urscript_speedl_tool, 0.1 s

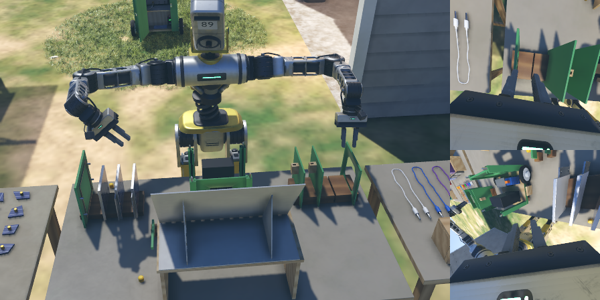R -361 1004 1379, 63 77 12, -75 64 -14, 24. L 472 1100 1481, 1 95 -32, -100 1 1, 30. Base. Camera 1334, 0 61 80, 100 0 0

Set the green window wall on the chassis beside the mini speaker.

speedl(in_tool([0.000, 0.000, 0.000, 0.00, 0.00, 0.00]), a=5) # right
rq_move(199) # right
speedl(in_tool([0.001, -0.056, 0.020, 0.05, 0.03, -0.16]), a=5) # left
rq_move(185) # left
set_base([0.000, 0.000, 0.00])
